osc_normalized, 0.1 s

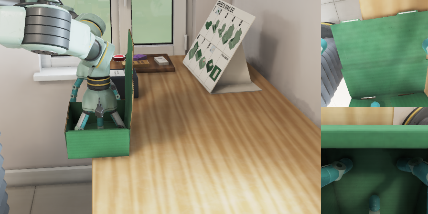R 498 -60 797, -1 1 -100, -86 51 1, 74, tips 0 -45 147, 39 23 147, -39 23 147. L 481 183 812, 0 0 -100, 93 36 0, 142, tips 0 83 147, 71 -41 146, -71 -39 147. Base. Camera 495 -1341 1355, 12 93 -34, 99 -13 0

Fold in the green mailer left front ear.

[0.001, -0.002, 0.000, 0.000, 0.000, 0.000, -0.03, 0.000, 0.000, 0.000, 0.000, 0.000, 0.000, 0.000, 0.000, 0.000, -0.004, -0.039, 0.002, 0.001, 0.000, -0.030, -1.00, 0.000, 0.000, 0.000, 0.000, 0.000, 0.000, -0.002, -0.007, -0.005, 0.000, 0.000, 0.000]
